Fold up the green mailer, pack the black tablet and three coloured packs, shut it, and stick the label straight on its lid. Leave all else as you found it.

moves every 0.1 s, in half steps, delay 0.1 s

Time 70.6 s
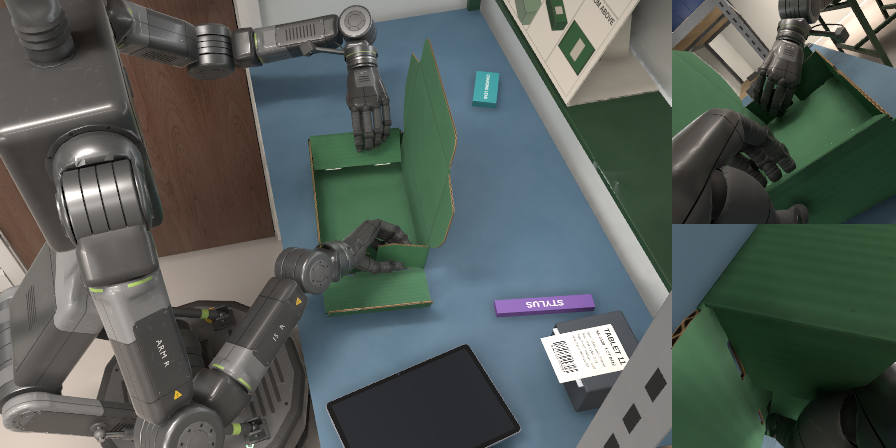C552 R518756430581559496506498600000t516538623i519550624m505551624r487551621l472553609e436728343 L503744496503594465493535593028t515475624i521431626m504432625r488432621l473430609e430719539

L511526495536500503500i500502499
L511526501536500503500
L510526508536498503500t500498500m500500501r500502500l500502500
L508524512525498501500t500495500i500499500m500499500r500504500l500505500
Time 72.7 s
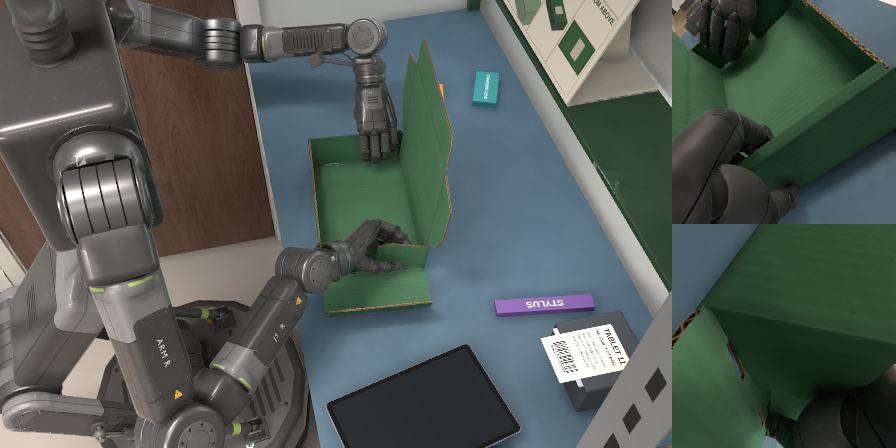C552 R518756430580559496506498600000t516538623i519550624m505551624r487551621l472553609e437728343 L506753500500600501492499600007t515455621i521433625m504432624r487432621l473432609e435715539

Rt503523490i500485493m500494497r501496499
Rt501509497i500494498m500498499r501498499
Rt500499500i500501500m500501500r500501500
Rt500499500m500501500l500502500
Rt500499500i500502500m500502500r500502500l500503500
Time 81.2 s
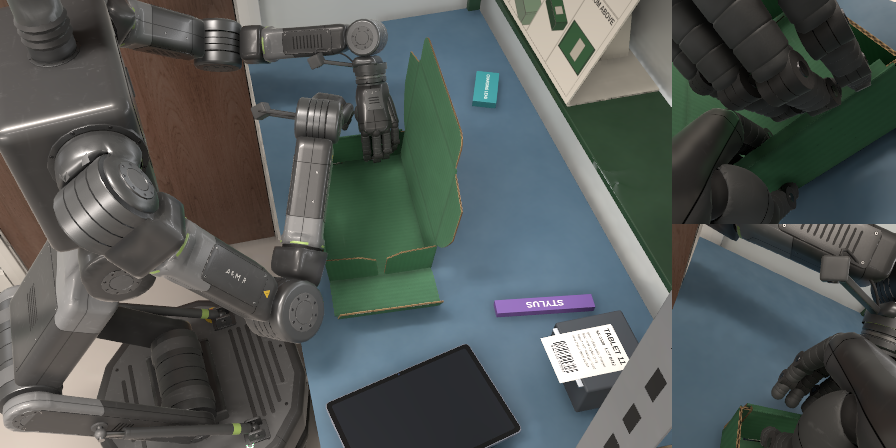C552 R484737491492598519519483597024t515527624i521566625m504566625r487567621l473569609e470730392 L507753499500600500488500599003t515455621i520437624m504436624r487436621l473436610e434716539

Lt503477488i500518493m500508497r501504499l500503499
hold
hold
R499508490501498498500 Lt502480490i499514495m500506498r500503499l500501500
R500518484501496498500 Lt501487495i499510497m500504499r500502500
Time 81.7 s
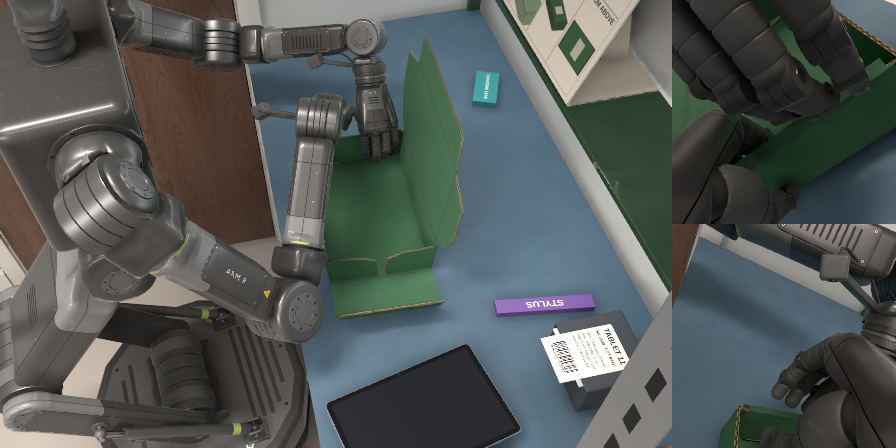C552 R484737491492598519519483597024t515527624i521566625m504566625r487567621l473569609e470730392 L506753499500600500488500599003t516455621i521437624m504437624r488436621l473437609e434716539

R499526482 Lt500492497i500507498m500503499r500501500
R500530484 Lt500496499i500505499
R500536484 Lt500498499i500504499m500503499
R499542482m499496501 Lt500499500m500502499l501500500
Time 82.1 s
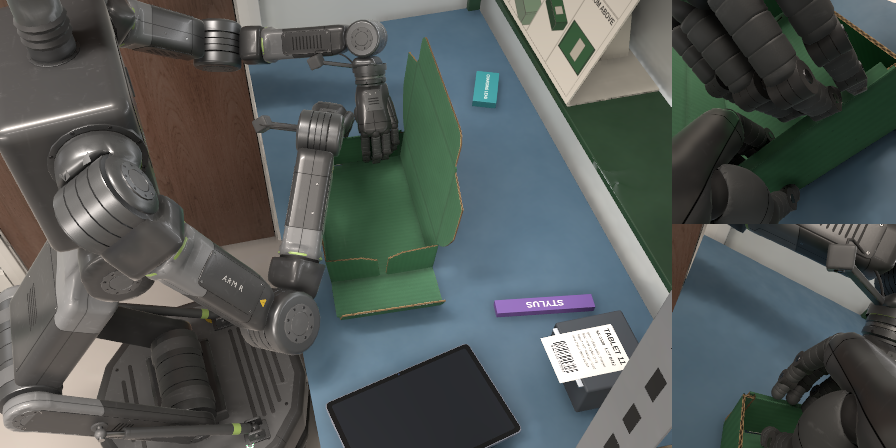C552 R485740489494597521517480596026t515527624i521566625m504571624r487567621l473569609e468731388 L506753498500600500488500599006t515457622i521437625m504436624r488436621l472437609e434716538

R500542484m499493501 L498494501i500505499r500501500
R500542485m499491502 Lt500499500i500504499
R501542487m499489502 Li500501500m500501500r500499500l499500500
Rm499488502 Lt500500499i500499500m500499500
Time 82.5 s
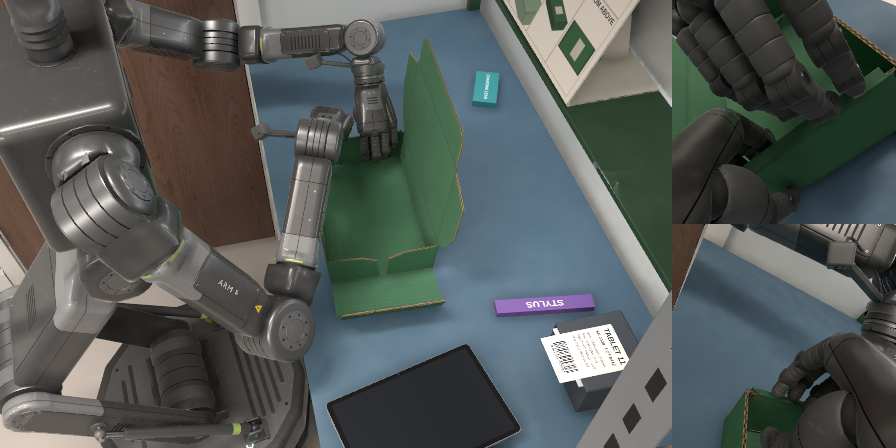C552 R485741488495597524516477596028t515527624i521567626m504574624r487567621l473569609e467732386 L506753498500600500488500599007t515459623i521437625m504436624r488436621l473437609e434716538

Rm500486501 Li500499500l499499500
Rm500485501
Rm500484500
R501544489486502508500m500483500
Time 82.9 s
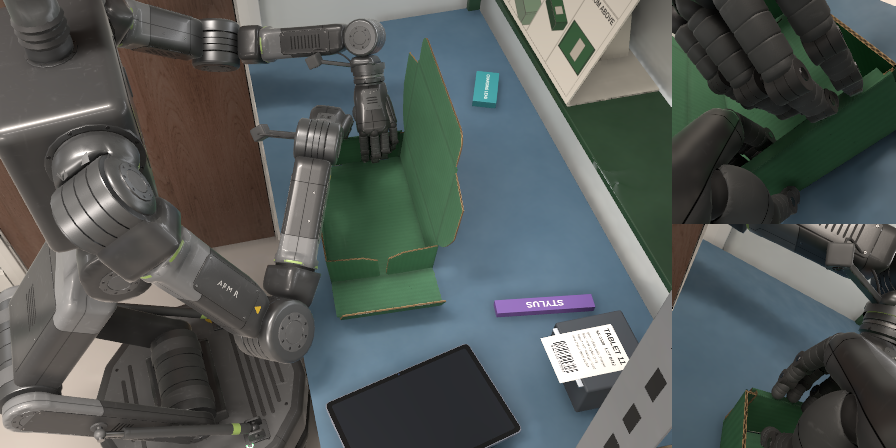C552 R485740488496597525516476596028t515527624i521567626m504572626r487567621l473569609e467732385 L506753498500600500488500599008t515459622i521435625m504435625r488435621l472436609e434716539

Rm500482499
Rm500482498
Rm500481497
Rm500481497 L506500500i500501499
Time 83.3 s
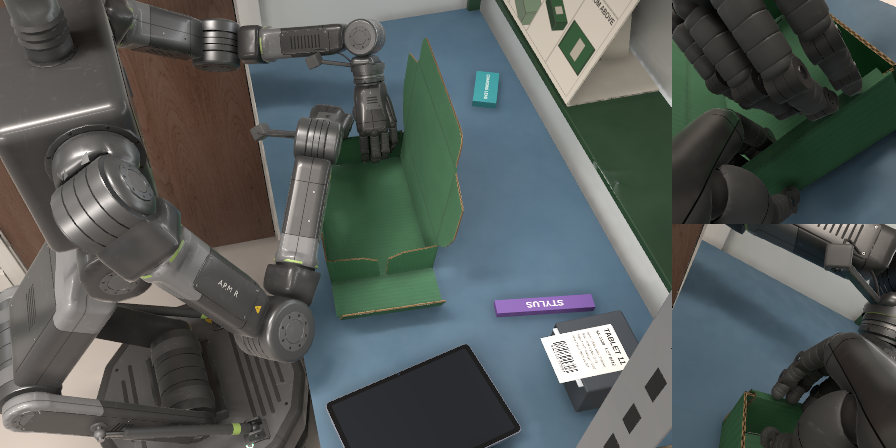C552 R485740488496597525516476596027t515527624i521567626m504571627r487567621l473569609e467732385 L506753498500600500488500599008t515458622i521435625m504435625r488435621l472436609e434716539

Rm500480496 Lm500501500
Rm500480496 L504500501
Rm500479496 Lt500507502i500499500m500499500r500501500
Rm501478495 Lt501503501i500501500m501500500r500503500l500501500
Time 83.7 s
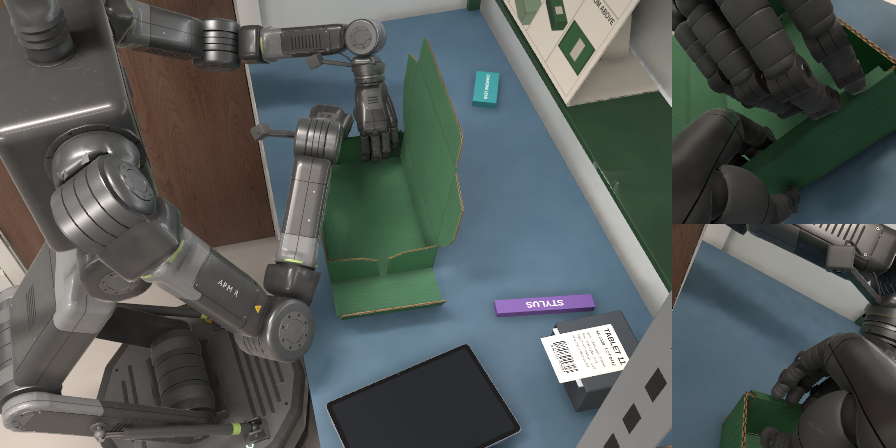C552 R484740489496597525516476596027t515527624i521567626m503570626r487567621l473569609e467732385 L506753499500600500488500599009t515459622i521435625m504435625r488435621l472436609e434716538

Lt501500500m500501500r500501500
Rm501478494 Lm500501500
R500536492m500477494 Lt500501500i500501500l501500500
R499520502 Lt500507501i500499500m500499500r500499500l500497500
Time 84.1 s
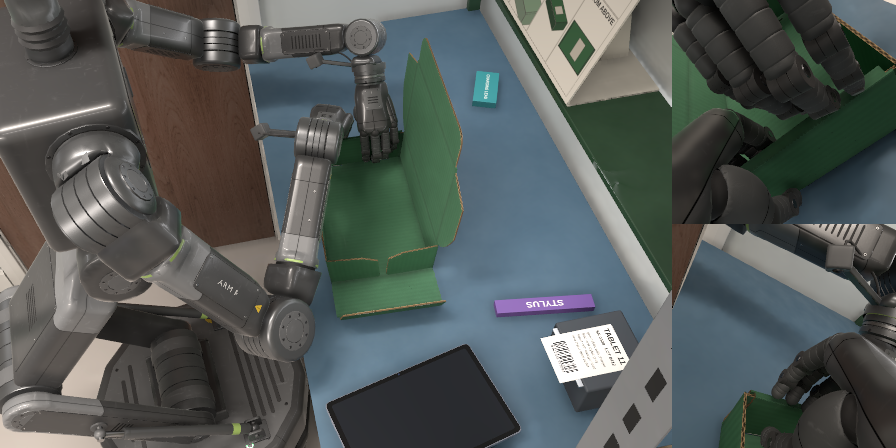C552 R485740489496597525516476596026t515527624i521567626m504570626r487567621l473569609e467732386 L506753499500600500488500599011t516461623i521435625m504435625r488435622l472436609e434716538

R500508506m501477494 Lt500512501i500498500m500498500r500497500l500496500
R499500504m502479493 Lt500511501l500495500
R498492499m502483493 Lr500498500
R496484495m501490495 L499498498
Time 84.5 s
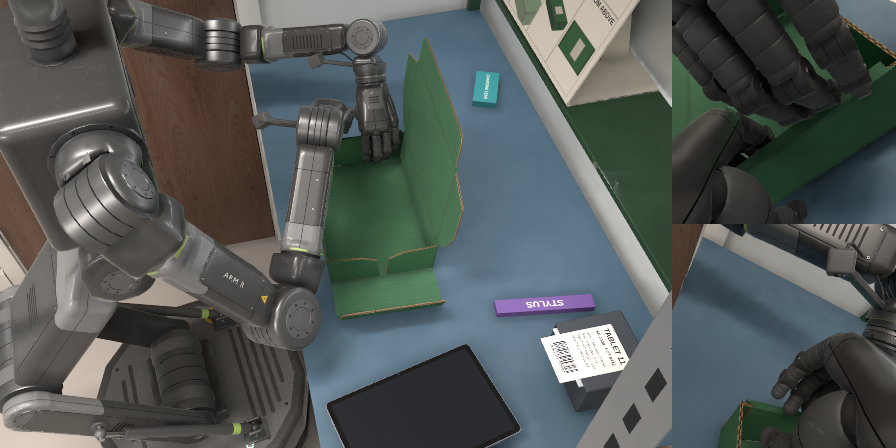C552 R485740490493598520517482597017t515527624i521567626m504552622r487567621l473569609e469731390 L507753499500600500488500599025t515472624i521432625m504432625r488432622l473431609e434716539

R498478499m500511503
R498488499m500514505 Li500501500
Rm500515504 Lm500501500
Li500501500
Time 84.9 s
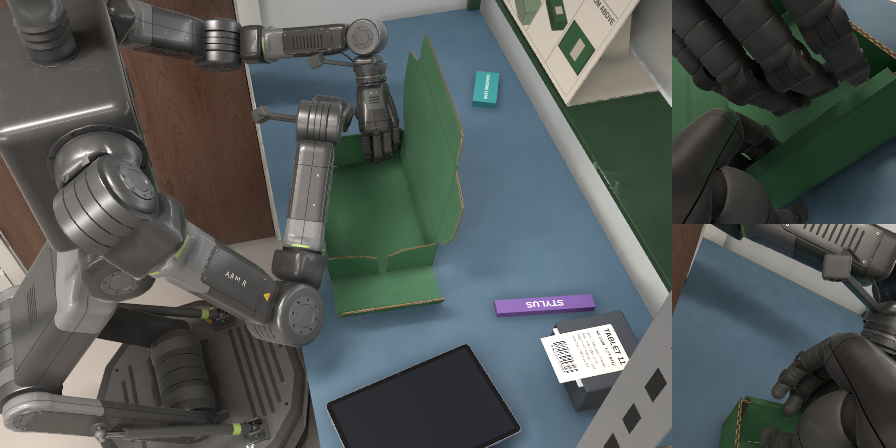C552 R484737490493598519518482597021t515527624i521567626m504559624r487567621l473569609e470730391 L507753499500600500488500599027t515474624i521432625m504432625r488432622l473430609e434716538

Li500501500
R498498501 Lt500497500i500499500m500500501r500504500l500504500
R499498502 L497500497500498500500t500496500m500499500r500506500l500505500
R497498505 Lt500496500r500506500l500505500
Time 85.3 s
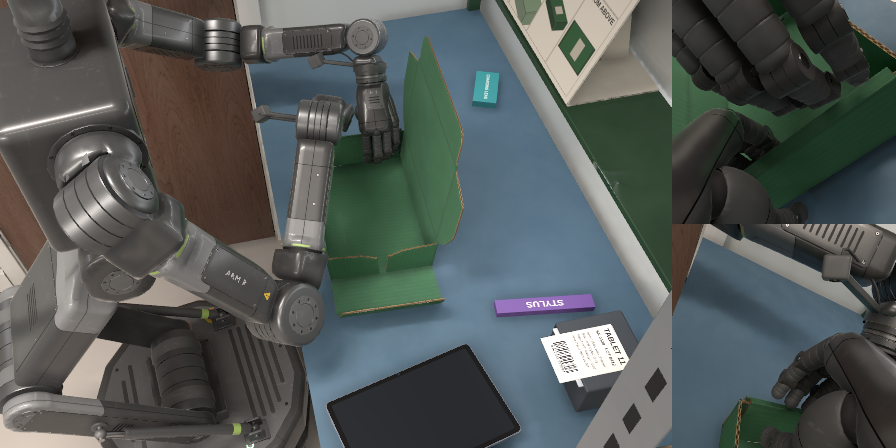C552 R484737490493598519518483597024t515527624i521567626m504566625r487567621l473569609e470730391 L507753499500600500488500599026t515472624i521431625m504432626r488433622l473432609e434716538

L497498497t500496500r500500499l500505500
Lt500497500l500505500
Lt500497500l500505500
Lt500497500l500501500
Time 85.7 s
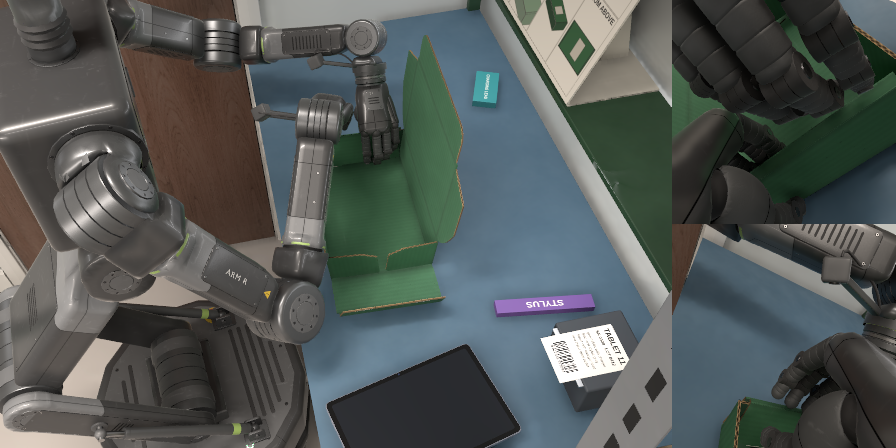C552 R484737491493598519518483597024t515527624i521567626m504566625r487567621l473569609e471730392 L507753498500600500487500599022t515468624i521431625m504431625r487434621l473438610e434716538

Lt500499500r500499500l500497500
Lt501486496i499507499m500504499r500501500l500495499
Lt503474488i499514496m500508497r500503499
Lt504467484i499518495m500510497r500504499
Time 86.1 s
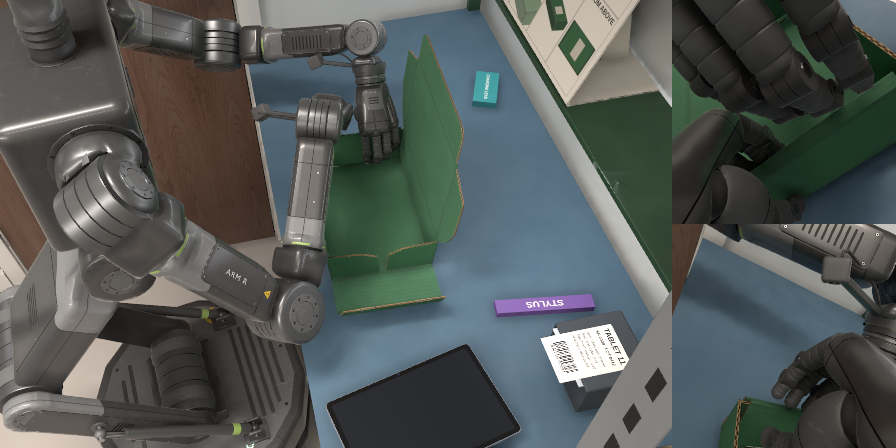C552 R484737491493598519518483597024t515527624i521567626m504566625r487567621l473569609e470730392 L507753498500600500487500599014t516463623i521434625m504433625r487434621l473435609e434716538

Lt503477488i500515494r500503499l500501500
L495496497t503480490i500517494m501508498r500503499
Lm501508497
Lt503479489i499517494l500501500
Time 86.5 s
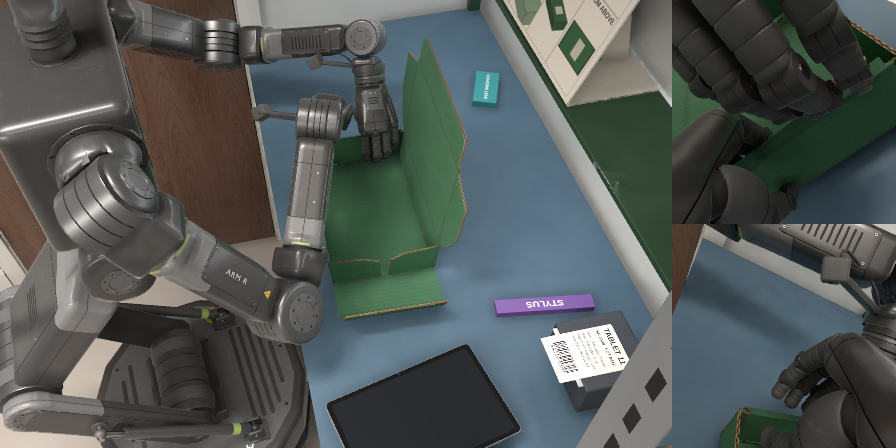C552 R484737491493598519518483597024t515527624i521567626m504566625r487567621l473569609e470730392 L506753498500600500487500599003t516456621i521437624m504437624r487436620l473435609e434716539

Lt502478489m500508497l500501500
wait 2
R499508490500496500500 Lt501485493i500512496m500506498r501501500
R499518482500494500500 Lt500491497i500508498m500504499
R499528480 L499498496t500496499i500506499m500503499
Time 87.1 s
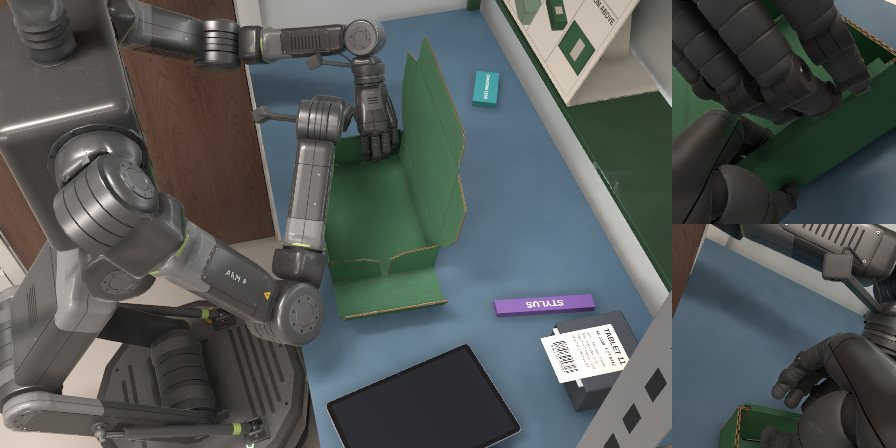C552 R484738490492598519516483597024t515527624i521567626m504566625r487567621l473569609e470730391 L506753498500600500487500599004t516456621i521437624m504437624r488436621l473436609e434716539

R500528484 Lt499498500i499504499r499500500
R500534484m499498500 L498496499t500499500
R499542482 Lt500499500i500505499m500502500r500499501
R500544484m499494501 Li500504499
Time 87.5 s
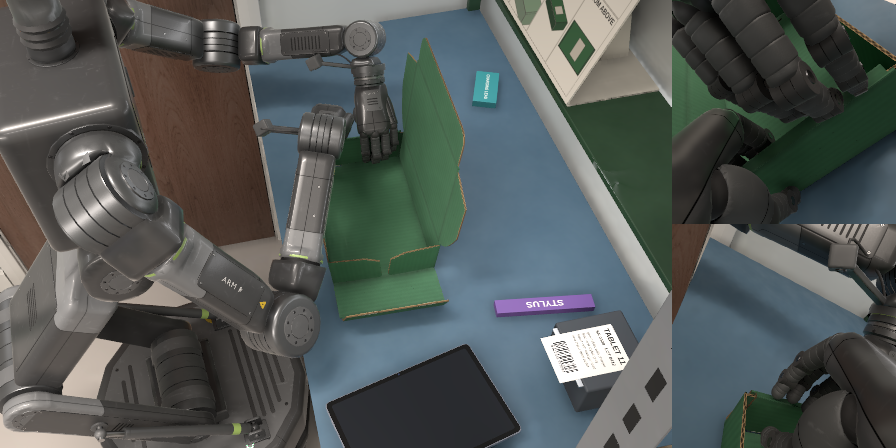C552 R484740488493597522515479597027t515527624i521566626m504572624r487567621l473569609e469731387 L506753498500600500487500599006t515459623i520437625m504437624r487436621l473436609e434716538

Rm499492501 Lt500499500i500503500m500501500
R503542489m499489502 Lt500499500i500501500r500501499
Rm499488502 Lt500500499i500499500m500499500r499500499l500499500
Rm499487502 Lm500499499r499501499l500499500
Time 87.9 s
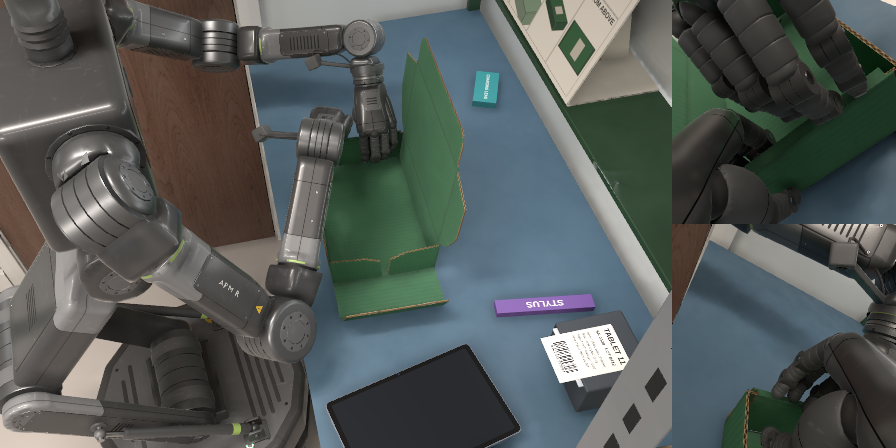C552 R484741488495597524514477596028t515527624i521567626m504573624r487567621l473569609e468731385 L506753498500600500487500599007t515459623i521437625m504437625r488436621l473436609e434716538

Rm500487501 Lr500502500l500501500
Rm500486501 Ll500501500
Rm500485500
Rm500484500 Lr500502500
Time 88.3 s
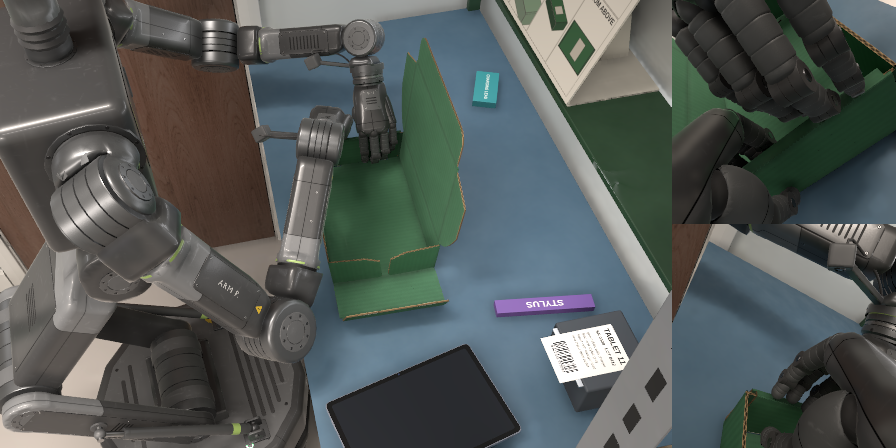C552 R484740488495597525514476596027t515527624i521567626m504571626r487567621l473569609e468731385 L506752498500600500487500599008t515459622i521436625m504436624r487437621l473436609e434716539

Lt500500501i500501499
Rm500483499 Lr500502499
R501538489m499483498 Lt500505500i499496499m500496500r500497499l500495500
R499522496m499482497 Lt500505500i499495500r500496499
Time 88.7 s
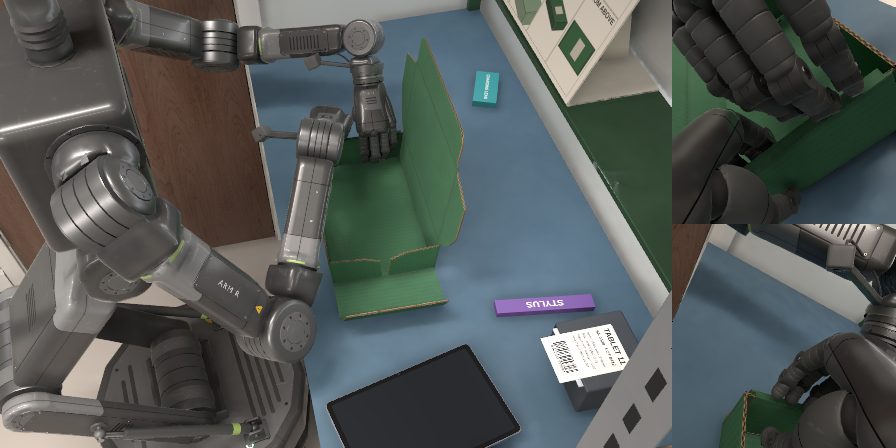C552 R484740488495597525514476596027t515527624i521567626m505570627r487567621l473569609e468731385 L506752498500600500487500599009t515460623i521436625m504436624r487437621l473436609e434716539

R501510502
R501502502m501482496 Li500499500m500501500
R502494499m501485495 Lt500503500i501502500r500500501
R501486496m501488495 Li501503500m500502500
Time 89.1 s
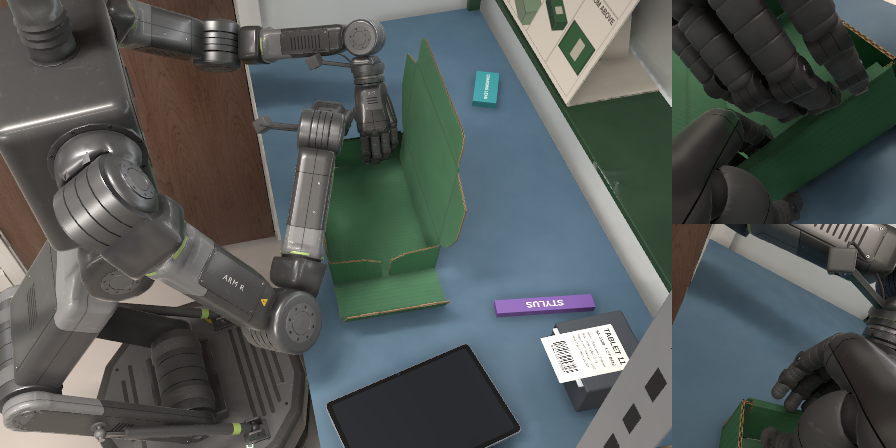C552 R484739489493598521514480597022t515527624i521567626m503561627r487567621l473569609e469730388 L506753498500600500487500599017t515464623i520431624m504432624r487433620l473432609e434716539

R499480498m500503499 Li500503500m500502500
R498484499m500512502 Li500503500m500502500
Rm500512502
Rm500508501 Lm500502500
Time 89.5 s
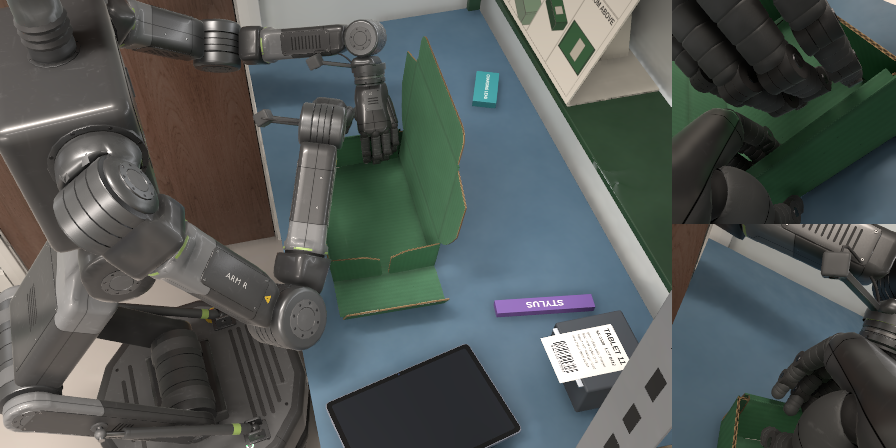C552 R485737488492598519515483597022t515527624i521567626m504561624r487567621l473569609e471729389 L506753498500600500487500599018t514467623i521434625m504434624r487434621l473431609e434716539

Li500502500
Li500502500
hold
R498498501 L498500499502498499500t501500502i500498501m500499501r500504500l499504500
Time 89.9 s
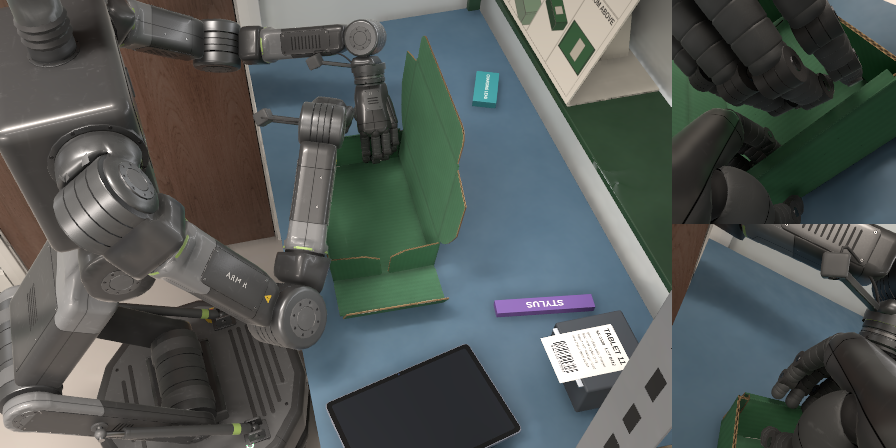C552 R485737488492598519515483597024t515527624i521567626m504566625r487567621l473569609e471729389 L506753498500600500487500599017t514467623i521435625m504435624r487434621l473431609e434716539

R497498505 L496500499502496499500
R498498507 L496500499500496500500t500499501i500498500r500504500l500504500
Lt500495500m500499500r500499500l500505500
L498498499500498500500t500495500
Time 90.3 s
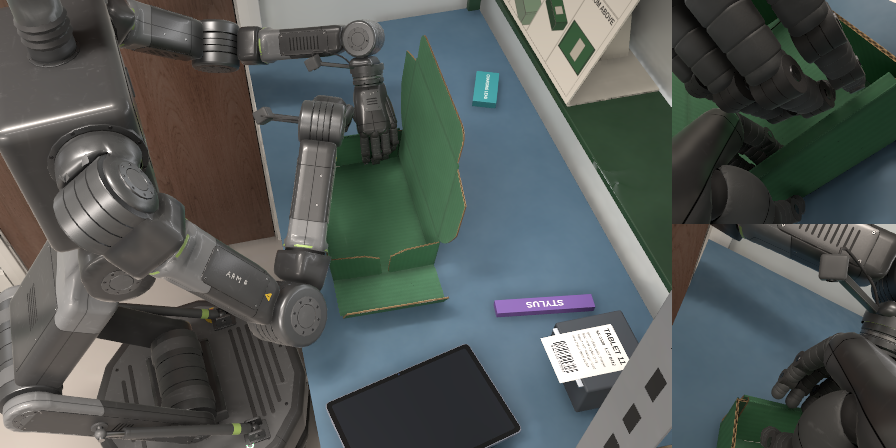C552 R484737489492598519515483597024t515527624i521567626m504566625r487567621l473569609e471729390 L506753498500600501485499599018t515467625i521433626m504434625r487436622l473436609e433717539

Lt500495500l500504500
L498498499t501489496i500506499m500504499r501502500l500499500
Lt503476489i500513496m501508497r501503499
Lt505466481i500518493m501510496r501505499
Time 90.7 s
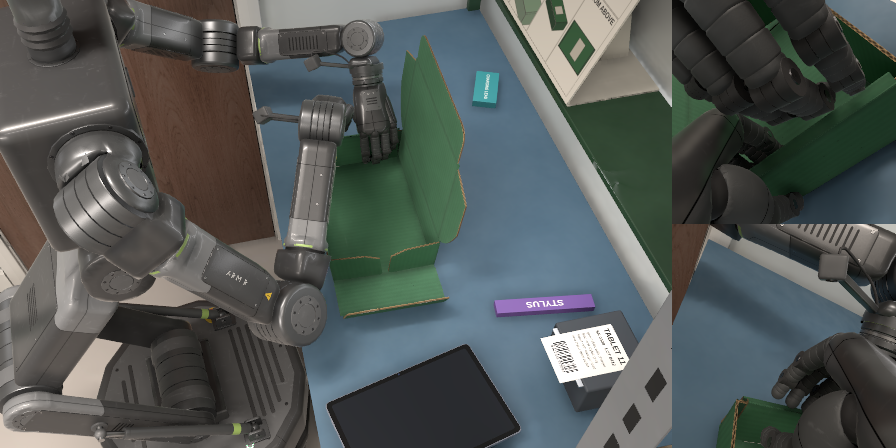C552 R484737490492598519515483597024t515527624i521567626m504566625r487567621l473569609e471729390 L506753498500600501485499599011t515461624i521435625m504435625r488435622l472438609e433717539

Lt504475486i499515495m500508497r500504499l500503499
R499502496 Lt502481491i499512497m500507498r500503499l501504499
R497512490500498500500 Lt501488495i499508498m500504499
R496520487 Lt501492497i500506498r500502500l501502500
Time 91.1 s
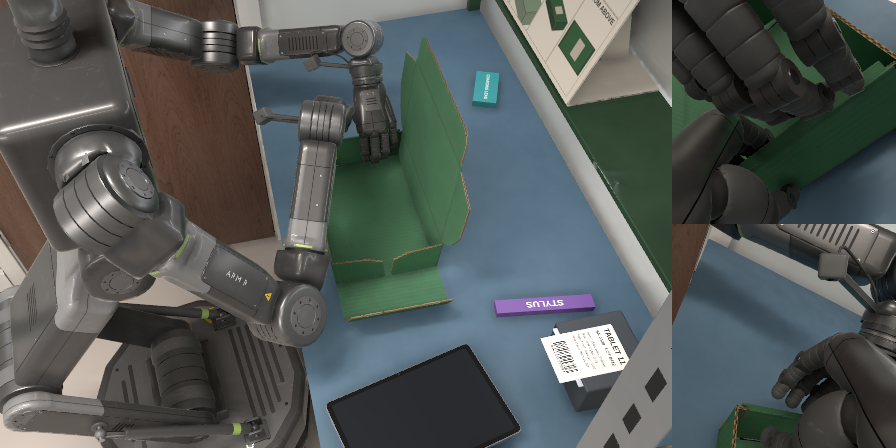C552 R484737489492598519515483597024t515527624i521567626m504566625r487567621l473569609e471729390 L506753498500600501485499599004t516456622i521438624m504437624r488437621l472438609e433717539

R498528486 Lt500495498i500504499m500502500r500501500
R501528487 Lt500496498i500503499l500501500
R500534485m500498501 Lt500496499
R500538484 Lt500497499
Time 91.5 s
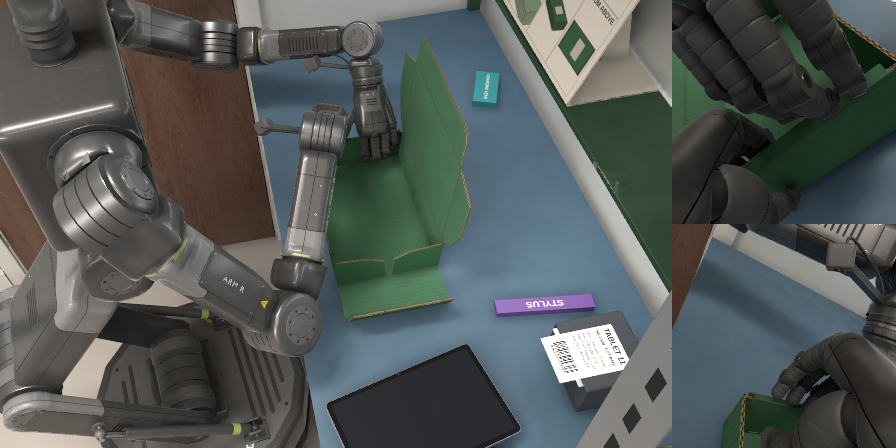C552 R484740488493598521514480597026t515527624i521566626m504569624r487567621l473569609e469730387 L506753498500600501485499599006t515458623i521437625m504437625r488437621l472439609e433717539

R500540485m500496502 Lt500497499i500503499
Rm500494502 Lt501498499
Rm500493503 Li500502500
Rm499492503 Lt501498500m500501500
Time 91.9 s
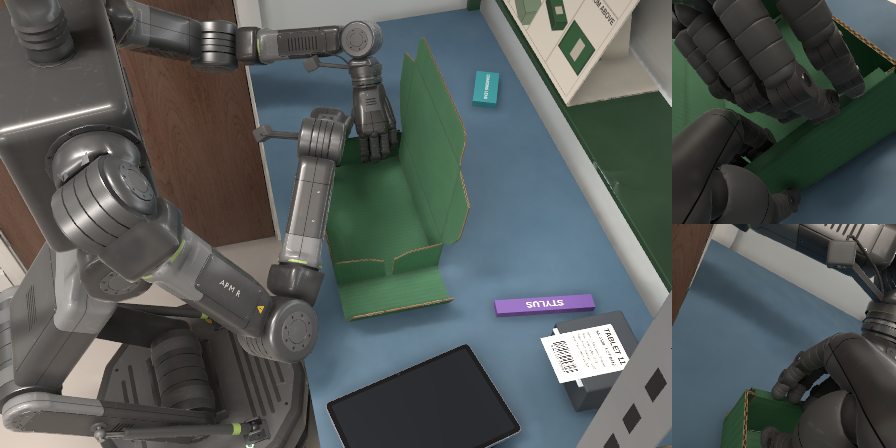C552 R484741487494597523513478597027t515527624i521566626m505571624r487567621l473569609e468731385 L505753498500600501485499599007t515459623i521438624m504437625r488438621l472439609e433717539

Rm499491503
Lm500501499
Rm500491502 Lm500502499r500499500
R501540489m500490502 Lt500499500i500501500m500501500r500499500
Lt500501500i500499500m500500501l500499500
Rm499490501 Lm500499500
Rm499490501 Lr500501500
Rm500489500 Lr500502500
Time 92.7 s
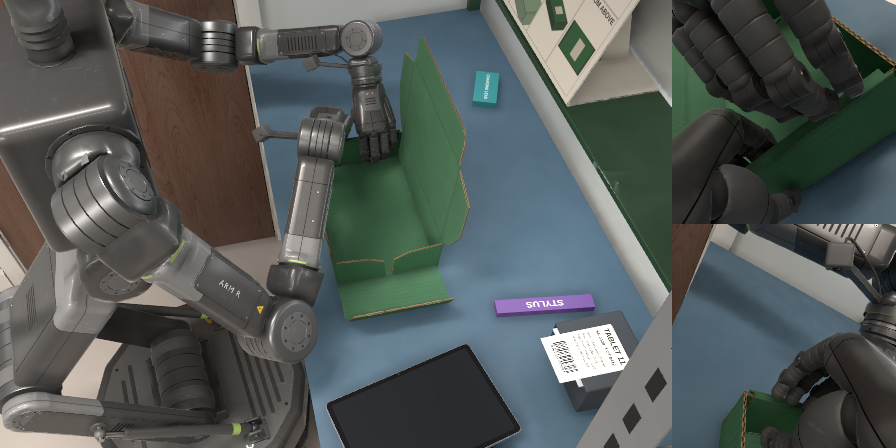C552 R484740487495597524513477596026t515527624i521566626m504569626r487567621l473569609e468731385 L505753498500600501485499599009t515460624i521436625m504436626r488437621l472438609e433717539

Rm500489500
Lr500502500
Rm500488500
Rm500488499 Lr500502499
L505502503r500503499
Rm500487499
L505502503
hold
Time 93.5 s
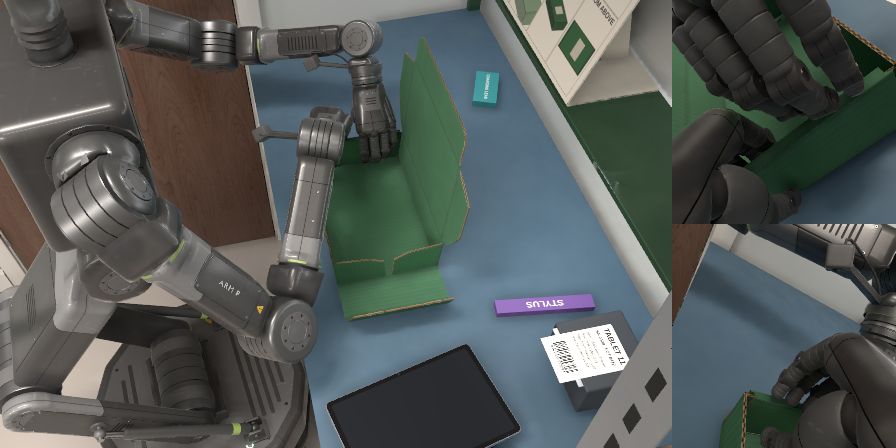C552 R484740487495597524513477596026t515527624i521566626m504568626r487567621l473569609e468731385 L505753498500600501485499599009t515460624i521436625m504436625r487438621l472438609e433717539

Rm500486498
Lr501503499
R501540489
R500530492 Lr501504499
R499520496m500485498 Lr500504499
R500510500
R501504502m501486497 L502500501
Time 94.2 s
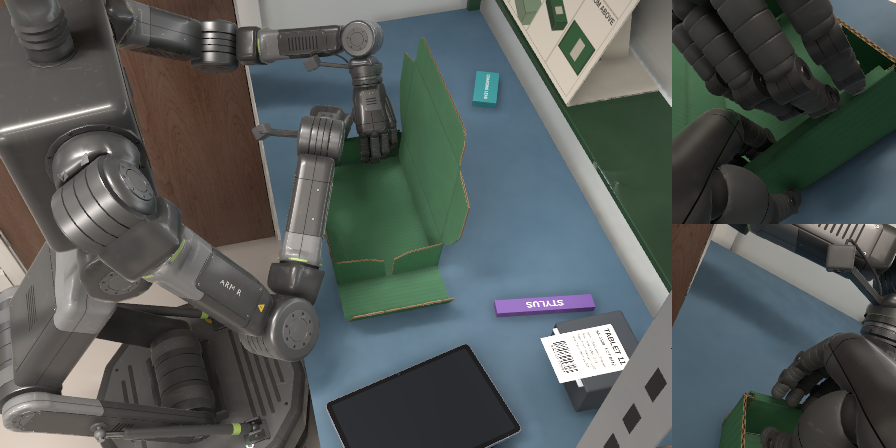C552 R484740488494597523513478597025t515527624i521566626m503567626r487567621l473569609e469731386 L506753498500600501485499599009t515460624i521436625m504436625r488438621l472438609e433717539

Lr500504499
Rm501490496
Rm500506500 Li500501500m500501500
Rm500511502 Li500503500m500502500
